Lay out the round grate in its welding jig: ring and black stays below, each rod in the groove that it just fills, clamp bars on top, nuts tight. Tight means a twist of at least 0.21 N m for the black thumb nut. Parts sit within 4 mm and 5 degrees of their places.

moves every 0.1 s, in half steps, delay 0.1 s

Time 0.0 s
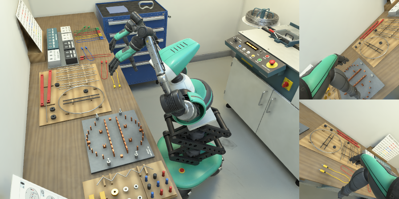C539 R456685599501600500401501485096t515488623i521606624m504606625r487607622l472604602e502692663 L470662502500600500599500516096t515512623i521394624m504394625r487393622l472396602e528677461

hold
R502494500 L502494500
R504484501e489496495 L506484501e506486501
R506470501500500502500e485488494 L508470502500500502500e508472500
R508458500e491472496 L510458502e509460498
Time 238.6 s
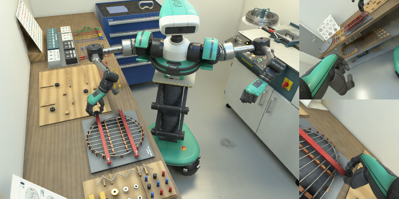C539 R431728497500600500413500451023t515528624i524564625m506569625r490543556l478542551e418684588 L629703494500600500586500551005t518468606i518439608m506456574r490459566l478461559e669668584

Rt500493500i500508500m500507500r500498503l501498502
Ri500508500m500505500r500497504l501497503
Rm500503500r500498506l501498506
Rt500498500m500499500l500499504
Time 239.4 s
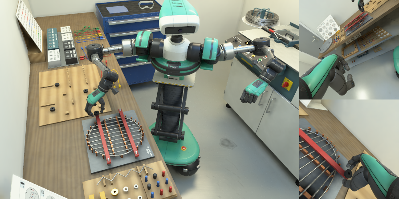C539 R430725497500600500413500450039t515520624i524574625m506574625r490540563l478539557e417683590 L629703494500600500586500551005t518468606i518439608m506456574r490459566l478461559e669668584

R415484530500494500500r500500502l500500502
R402492535500492500500r500500502
R400498534500492500500
R400500534498492500500
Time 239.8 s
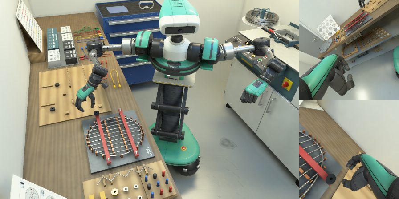C539 R415722502500600500416500446039t515520624i524574625m506574625r490540565l478539559e416682599 L629703494500600500586500551005t518468606i518439608m506456574r490459566l478461559e669668584

R398500534498492501500
R398498534500492502500
R400500534500492500500
R400502534500492500500
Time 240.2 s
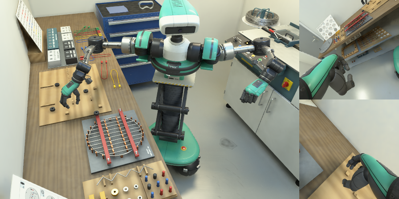C539 R393722510500600500419500441039t515520624i524574625m506574625r490540566l478539560e416681610 L629703494500600500586500551005t518468606i518439608m506456574r490459566l478461559e669668584

R402508533500494502500
R411516531500494502500
R429520525500494500500
R449518517
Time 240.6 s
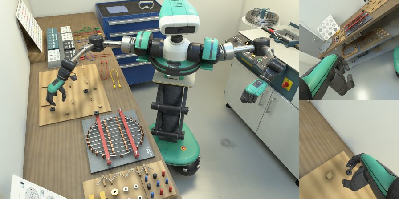C539 R372724516500600500423501437039t515520624i524574625m506574625r490540566l478539560e416680614 L629703494500600500586500551005t518468606i518439608m506456574r490459566l478461559e669668584

R467514511498498501500
R482510506
R489506504
R493504503
